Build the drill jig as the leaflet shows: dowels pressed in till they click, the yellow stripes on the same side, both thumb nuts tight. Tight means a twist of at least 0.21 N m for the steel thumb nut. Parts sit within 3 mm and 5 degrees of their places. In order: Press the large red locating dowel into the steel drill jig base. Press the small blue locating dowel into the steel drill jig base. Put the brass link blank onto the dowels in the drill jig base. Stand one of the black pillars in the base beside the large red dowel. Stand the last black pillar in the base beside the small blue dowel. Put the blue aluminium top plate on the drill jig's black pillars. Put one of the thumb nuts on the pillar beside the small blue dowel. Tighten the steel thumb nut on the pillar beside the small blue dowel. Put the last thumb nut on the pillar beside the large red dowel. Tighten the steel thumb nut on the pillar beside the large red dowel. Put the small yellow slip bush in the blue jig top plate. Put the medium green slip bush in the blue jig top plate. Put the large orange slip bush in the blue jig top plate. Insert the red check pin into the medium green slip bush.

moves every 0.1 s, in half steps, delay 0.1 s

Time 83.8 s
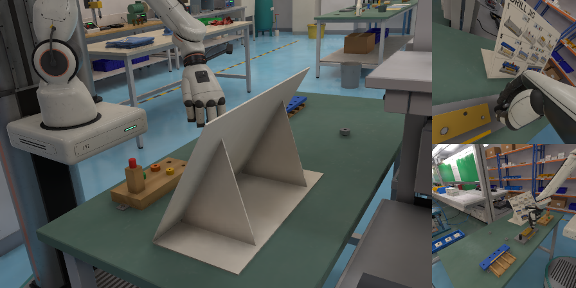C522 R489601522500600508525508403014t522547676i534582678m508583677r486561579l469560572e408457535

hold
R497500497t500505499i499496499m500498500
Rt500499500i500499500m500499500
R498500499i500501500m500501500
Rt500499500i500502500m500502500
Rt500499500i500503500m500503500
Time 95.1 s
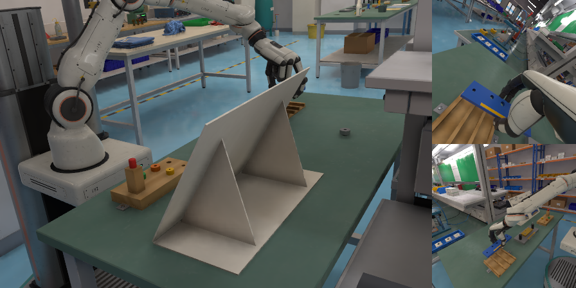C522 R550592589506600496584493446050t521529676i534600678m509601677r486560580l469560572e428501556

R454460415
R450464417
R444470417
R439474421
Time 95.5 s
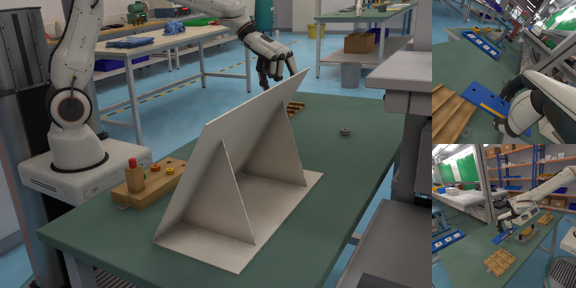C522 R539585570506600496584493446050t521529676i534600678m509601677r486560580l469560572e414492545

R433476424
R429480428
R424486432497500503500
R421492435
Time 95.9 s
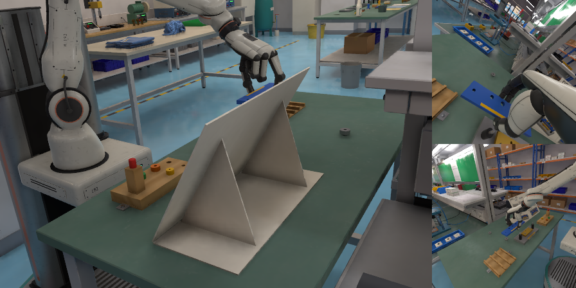C522 R523581554506600496584493446050t521529676i534600678m509601677r486560580l469560572e396487536

R418498440
R417506450
R430516463
R446524474
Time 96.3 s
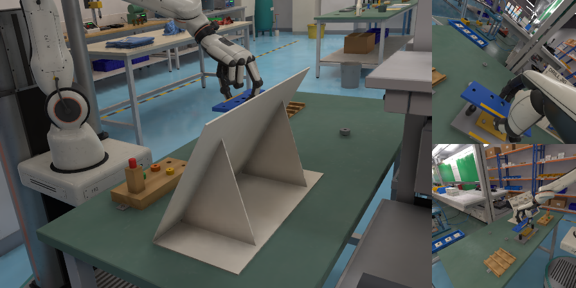C522 R506583543506600496584493446050t521529676i534600678m509601677r486560580l469560572e379486529

R470524486m499489497r500501499
R488518495
R498508499
R498502499
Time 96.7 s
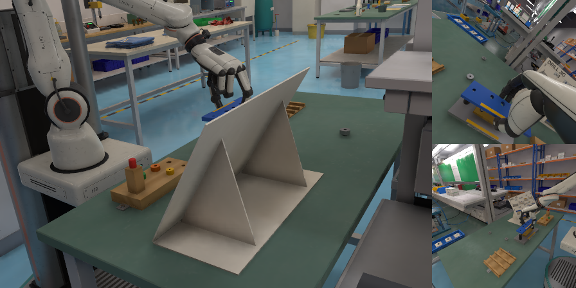C522 R502588541505600496584493446050t521529676i534600678m509601677r486561579l469560572e377487529

hold
hold
R500496497501502498500
R500496497503504497500
R498498496
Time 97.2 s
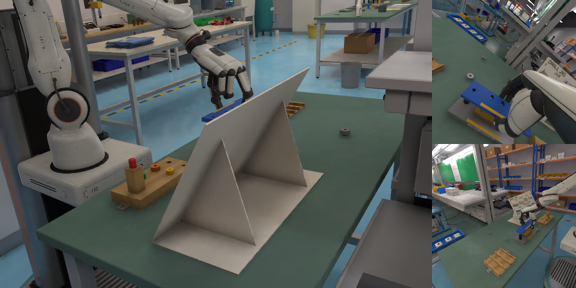C522 R502588541505600496583493445050t521529676i534600678m509601677r486561579l469560572e377487529

hold
R498500499
R500500500
R498502499
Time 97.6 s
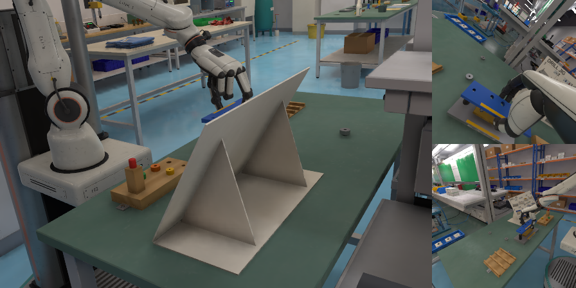C522 R502589541506600496583493444050t521529676i534600678m509601677r486561579l469560572e377487529

R498502499
R498504499
R498502499
R498500499
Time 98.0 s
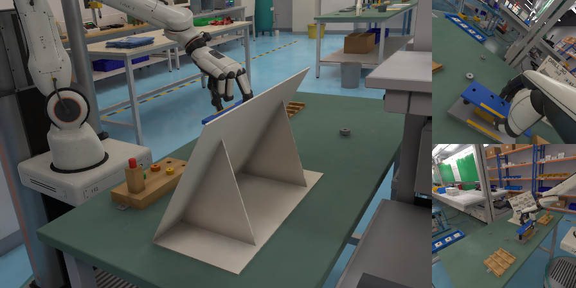C522 R502590541506600496583493445050t521529676i534600678m509601677r486561579l469560572e378487529

hold
hold
hold
R498500499
R498504499
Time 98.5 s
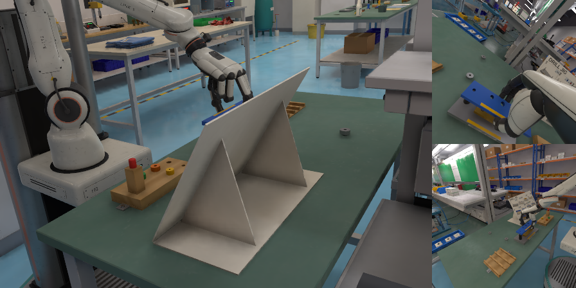C522 R502591541506600496583493445050t521529676i534600678m509601677r486561579l469560572e378487529

R498506499
R498504499
R498504496
R498502496
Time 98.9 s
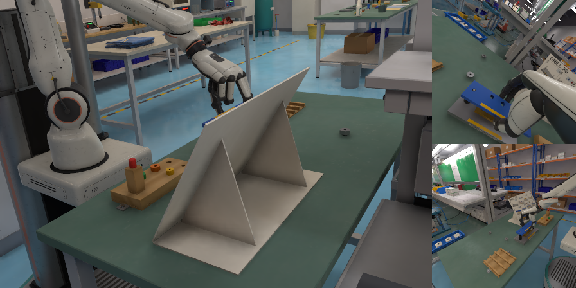C522 R502593541506600496583493444050t521529676i534600678m509601677r486561579l469560572e379486529

R500500500
R502500501
R499498502
R494496501
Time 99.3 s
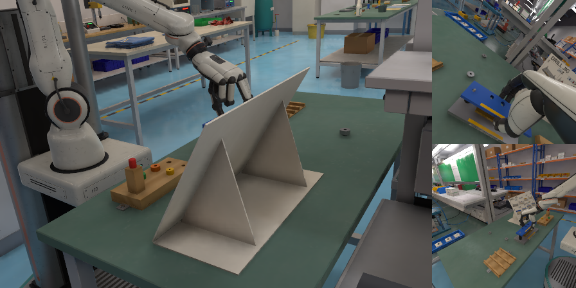C522 R503593541506600496583493445050t521529676i534600678m509601677r486561579l469560572e379486530

R494496498
R495498496
R497500497
R500500500
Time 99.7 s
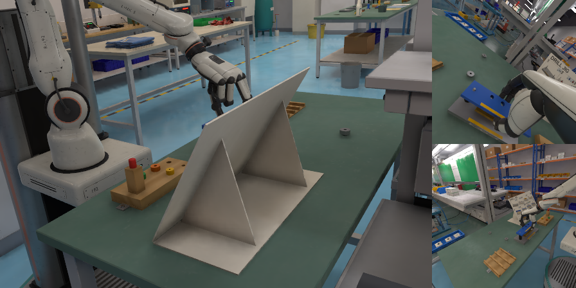C522 R502593541506600496583493445050t521529676i534600678m509601677r486561579l469560572e379486529

R500500500
hold
hold
R498500499
R498506499t501525494m500490497
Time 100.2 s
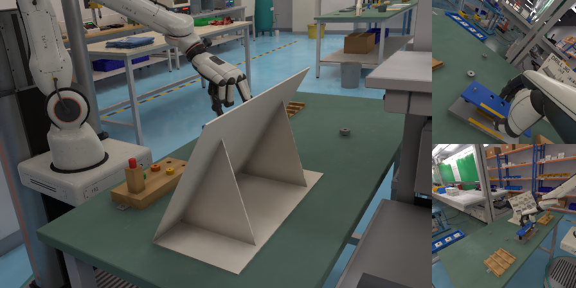C522 R502594541506600496583493445050t521529676i534600678m509601677r486561579l469560572e380486530

R498508499
R498504499
R498500499
hold
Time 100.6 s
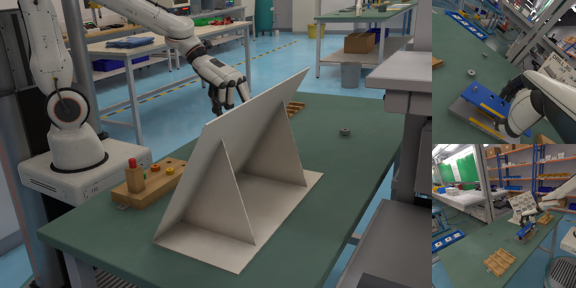C522 R502596541506600496583493444051t521528676i534600678m509601678r486561579l469560572e380486530

hold
R498500499t501512498i499493498m500495499
Rt500499500i500499500m500499500
Ri500501500m500501500
Rt500499500i500502500m500502500
Rt500499500i500502500m500502500
Rt500498500i500503500m500503500
Rt500492500i500509500m500507500r500498505l501498505
Rt500494500m500507500l500498504
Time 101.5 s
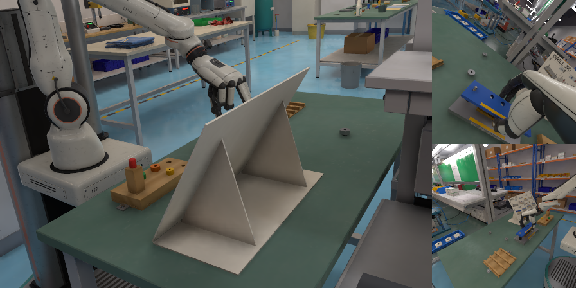C522 R502596541506600496583493445058t521525676i534604678m509605678r486561579l469560572e380486530

Rt500498500r500498510l501497508
Ri500501500r500498507l500499505
R498494499r499500505l500500504
R498482499r500500503l500500502
